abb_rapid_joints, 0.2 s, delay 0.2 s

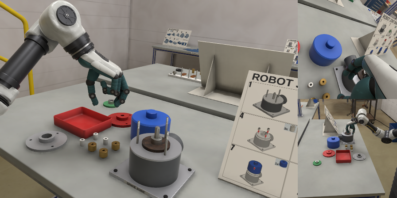R joints 30 36 105 12 -103 40, 500 -467 164, 0 0 -100, 74 -68 0, 40, tips 15 20 124, 24 74 125, 6 75 126, -10 40 66, -21 39 60. Torso joints 335. Base. Camera 79 -900 387, 77 54 -33, 60 -80 8
MoveAbsJ [30.3,36.0,105.0,12.1,-103.5,39.9], vmax, fine, tool0;
g_MoveTo 40.0;
Set_thumb [14.7,19.5,124.1];
Set_index [23.7,74.3,125.1];
Set_middle [6.1,74.8,125.6];
Set_ring [-9.9,40.2,66.5];
Set_little [-21.2,39.1,60.1];
Set_torso [335.2];
Set_base [0.0,0.0,0.0];

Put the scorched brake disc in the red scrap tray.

MoveAbsJ [38.4,36.3,91.3,5.4,-102.4,43.5], vmax, fine, tool0;
g_MoveTo 40.4;
Set_thumb [14.6,19.4,124.2];
Set_index [23.7,74.5,125.1];
Set_middle [6.6,74.5,124.8];
Set_ring [-9.9,40.2,66.6];
Set_little [-21.1,39.1,60.2];
